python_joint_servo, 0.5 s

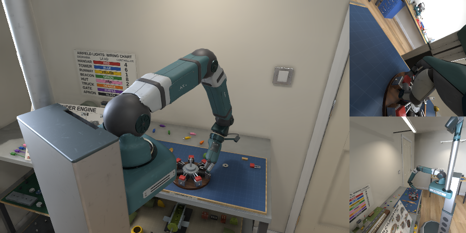R joints -4 74 77 70 155, 473 28 62, -14 25 -96, -92 -40 2, 10, tips 18 29 107, 18 63 108, 6 45 63. Torso joints 838. Base. Camera -278 -458 794, 66 59 -47, 66 -75 -1
arm.servo_j([-0.065, 1.300, 1.341, 1.222, 2.700])
arm.gripper.move(0.010)
arm.move_thumb(0.018, 0.029, 0.107)
arm.move_index(0.018, 0.063, 0.108)
arm.move_middle(0.006, 0.045, 0.063)
torso.move(0.838)
base.move(0.000, 0.000, 0.000)

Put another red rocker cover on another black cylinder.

arm.servo_j([-0.066, 1.328, 1.318, 1.217, 2.707])
arm.gripper.move(0.000)
arm.move_thumb(0.018, 0.032, 0.105)
arm.move_index(0.019, 0.057, 0.105)
